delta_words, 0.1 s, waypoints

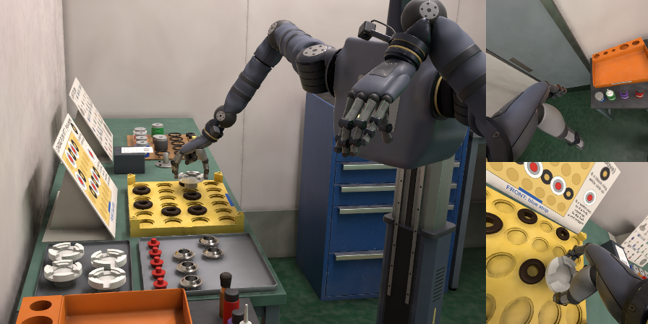R -146 622 1954, 1 100 0, -100 1 9, 78, tips 14 1 124, 23 94 126, 6 94 125, -10 43 56, -22 42 51. L 209 251 1001, 0 100 0, 76 0 65, 96, tips 15 12 123, 21 -106 124, 4 -106 125, -13 -107 122, -28 -104 102. Base. Camera 1524, 1 28 96, 100 -3 0

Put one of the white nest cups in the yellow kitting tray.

R left 3 away 3 tipaway 0 close 14t502512501i499493501m500494500r500500500l500500500 L near 1 B500500500
